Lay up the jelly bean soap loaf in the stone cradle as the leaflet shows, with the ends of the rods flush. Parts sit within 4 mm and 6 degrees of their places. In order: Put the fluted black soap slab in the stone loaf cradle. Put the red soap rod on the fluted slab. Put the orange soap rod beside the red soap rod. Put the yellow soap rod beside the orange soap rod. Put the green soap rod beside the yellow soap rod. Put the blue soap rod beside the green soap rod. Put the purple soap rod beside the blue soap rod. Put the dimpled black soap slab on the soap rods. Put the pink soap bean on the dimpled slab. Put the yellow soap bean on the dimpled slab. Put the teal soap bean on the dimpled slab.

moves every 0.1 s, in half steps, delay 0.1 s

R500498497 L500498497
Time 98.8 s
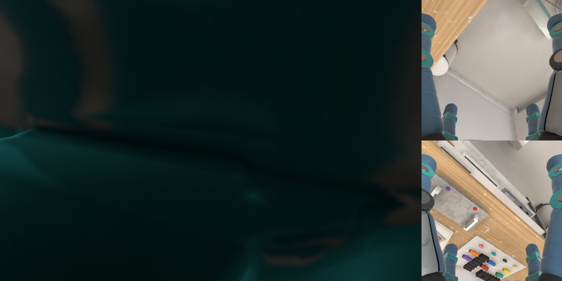C521 R507507331500600500406500535126t500427623i572500623m500572623r428500623e570475303 L423515377500600500594500465126t500573623i573500623m500427623r427500623e367493344

B500500498
B501500493
B503500485
L500496500 B504500476
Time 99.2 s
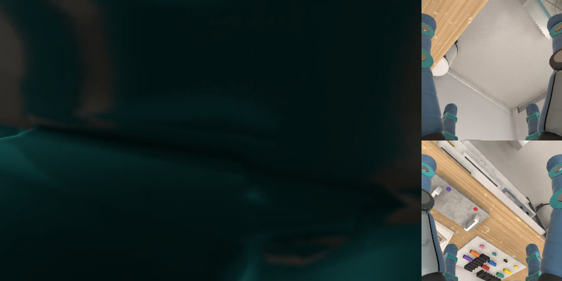C521 R508507331500600500407500536126t500427623i572500623m500572623r428500623e571475303 L424515377500600500593500464126t500573623i573500623m500427623r427500623e367493345

B505499469
L501496498 B506498464
B507496460
R502498501 L502498501 B509495454
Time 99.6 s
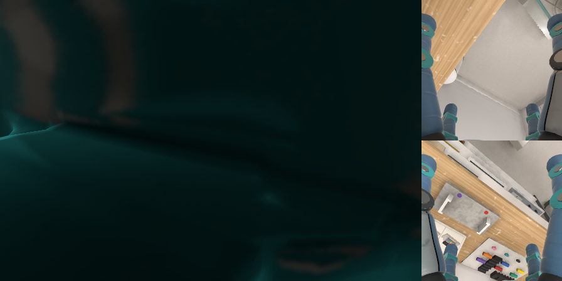C521 R516507330500600500411500545126t500427623i572500623m500572623r428500623e575475297 L437515385500600500589500455126t500573623i573500623m500427623r427500623e376493357

B510494450
L503498500 B511492449
B512490445
R501496498 B512488444
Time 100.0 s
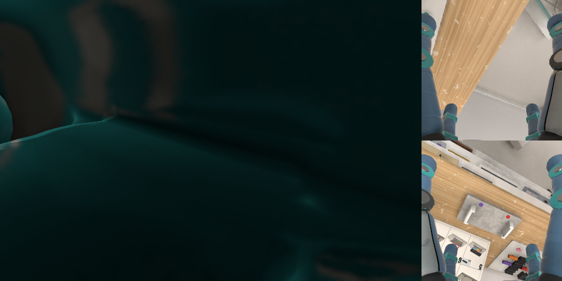C521 R531507327500600500421500561126t500427623i572500623m500572623r428500623e582475284 L464515395500600500579500439126t500573623i573500623m500427623r427500623e397493377

B513486441
B515484438
B517481439
B518479440
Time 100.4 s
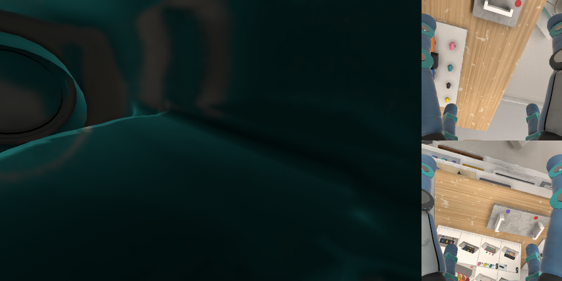C521 R548507318500600500437500577126t500427623i572500623m500572623r428500623e588475265 L498515400500600500563500423126t500573623i573500623m500427623r427500623e429493398

B519477439
B519474439
L501496498 B518472439
B518470440
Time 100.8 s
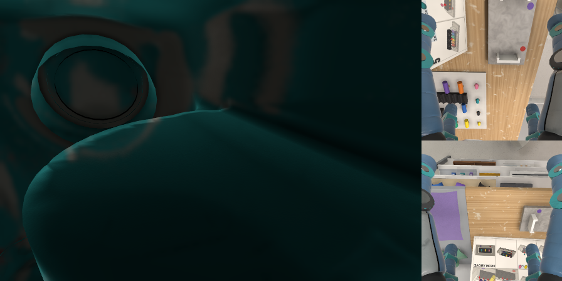C521 R565507306500600500458500591126t500427623i572500623m500572623r428500623e590475245 L537515398500600500542500409126t500573623i573500623m500427623r427500623e469493413

B518467441
B517465443
B516463445
B516460449
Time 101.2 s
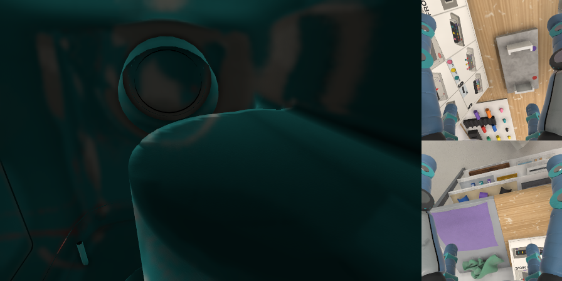C521 R578507293500600500478500598126t500427623i572500623m500572623r428500623e589475225 L570515389500600500522500402126t500573623i573500623m500427623r427500623e512493418

B514458452
R501498498 B513456456
B512454462
B510452466
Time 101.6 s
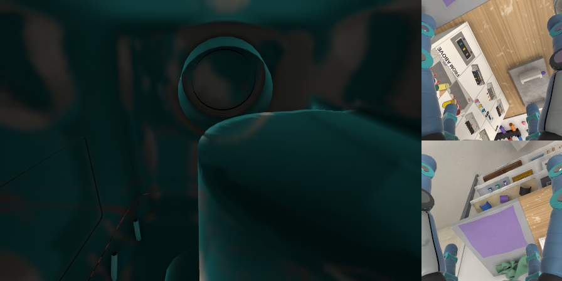C521 R589507276500600500501500600126t500427623i572500623m500572623r428500623e584475210 L603515371500600500499500400126t500573623i573500623m500427623r427500623e550493414

B508450472
B507448478
R497496500 L497498500 B506446485
B504445491
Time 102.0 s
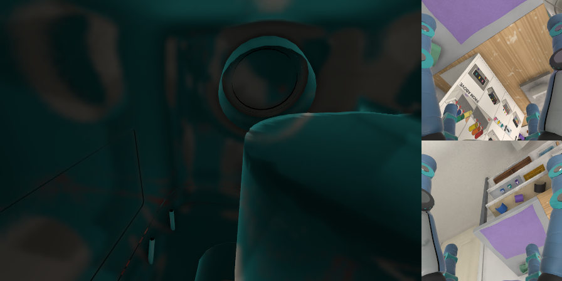C521 R593507266500600500514500599126t500427623i572500623m500572623r428500623e579475199 L620515358500600500486500401126t500573623i573500623m500427623r427500623e576493406

B502443498
R496496502 B500442505
L493494503 B498441512
B495441514
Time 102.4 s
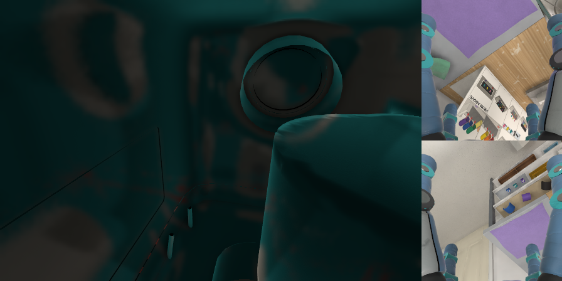C521 R596507260500600500521500598126t500427623i572500623m500572623r428500623e577475194 L629515350500600500479500402126t500573623i573500623m500427623r427500623e589493401

B487441506
B473445477
L495496497 B463447460
L493494495 B454448453
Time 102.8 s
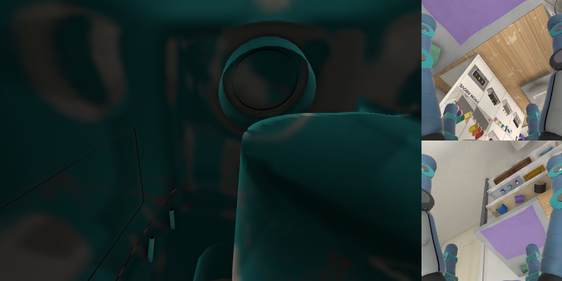C521 R591507265500600500516500599126t500427623i572500623m500572623r428500623e577475198 L618515357499600500484500401126t500573623i573500623m500427623r427500623e576493406

R494496501 L497496500 B445449448
B439450445
B435450444
L498498499 B431450442
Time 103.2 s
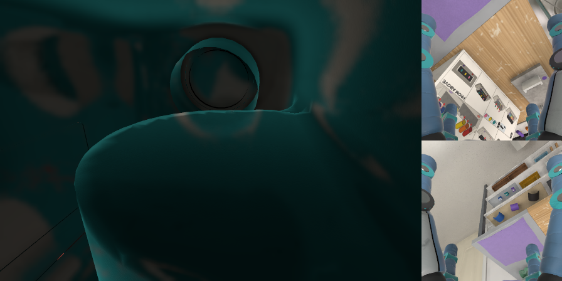C521 R568507264500600500523500597126t500427623i572500623m500572623r428500623e552475198 L602514353500600500477500403126t500573623i573500623m500427623r427500623e565493405

B430451441
B433450443
B438450444
B445450446
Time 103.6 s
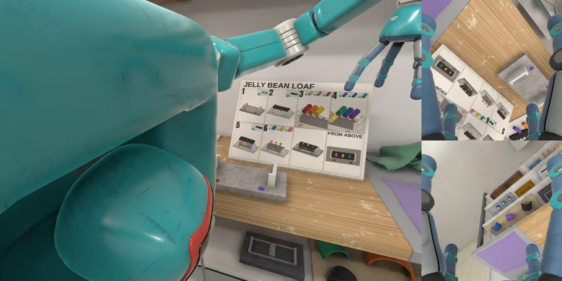C521 R540507265500600500531500595126t500427623i572500623m500572623r428500623e519475200 L582514351500600500469500405126t500573623i573500623m500427623r427500623e550493406

B453450450
B463450454
B476449460
L502498501 B489449466
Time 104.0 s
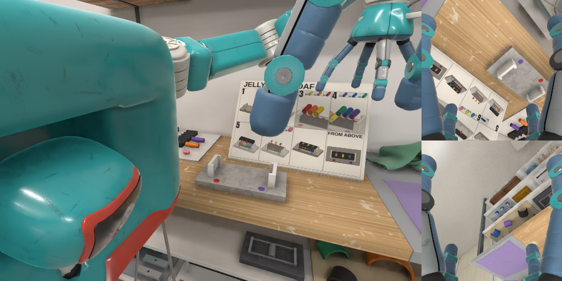C521 R523507266500600500536500593126t500427623i572500623m500572623r428500623e495475204 L570515350500600500464500407126t500573623i573500623m500427623r427500623e539493406

B494449475
B492449493
R495496507 B487449508
L486492510 B482451518
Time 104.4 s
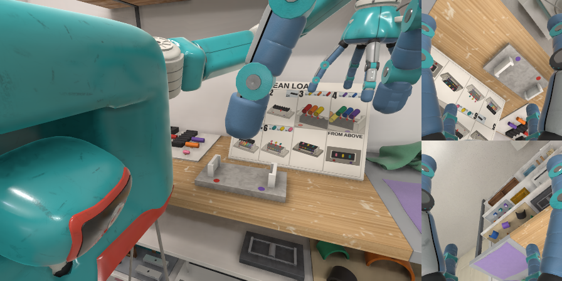C521 R520507269500600500534500594126t500427623i572500623m500572623r428500623e491475205 L565515353499600500466500406126t500573623i573500623m500427623r427500623e534493408

B477452528
B473454539
R500498503 L500498503 B470455547
B467458549
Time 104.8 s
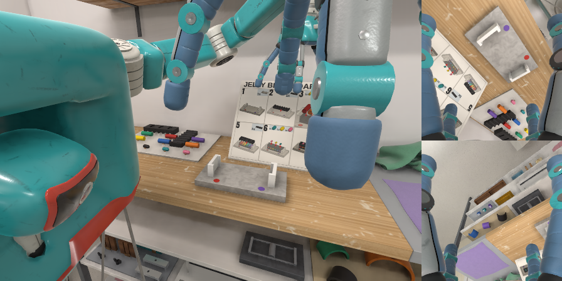C521 R511507285500600500518500598126t500427623i572500623m500572623r428500623e494475216 L541515376500600500482500402126t500573623i573500623m500427623r427500623e505493423

B465462549
B465465549
B467468547
B468470541
